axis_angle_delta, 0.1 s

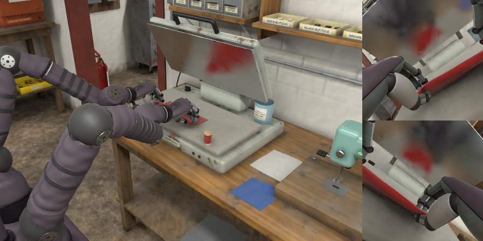R 698 -141 870, 64 -2 -77, 77 -1 64, 0, tips 16 33 139, 22 46 140, 4 43 141, -12 43 136, -27 46 121. L 702 44 872, 64 -1 -77, -77 1 -64, 0, tips 15 -32 140, 22 -45 141, 3 -42 140, -12 -43 136, -27 -45 121. Camera -121 -931 1498, 61 62 -49, 71 -70 0

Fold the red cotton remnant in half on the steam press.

right position: 0.0 0.0 0.1; rotation: 0.64 -0.75 -0.17 0.3; gripper: 0.8; thumb: 0.0 -0.7 0.0; index: -0.1 1.2 0.0; middle: 0.0 1.6 0.0; ring: 0.0 1.1 0.0; little: 0.0 1.7 0.0
left position: 0.0 0.0 0.0; rotation: 0.59 0.79 -0.18 0.1; gripper: 0.6; thumb: 0.0 0.6 0.0; index: 0.0 -1.3 0.0; middle: 0.1 -1.2 0.0; ring: 0.0 -1.1 -0.1; little: 0.0 -1.4 0.0
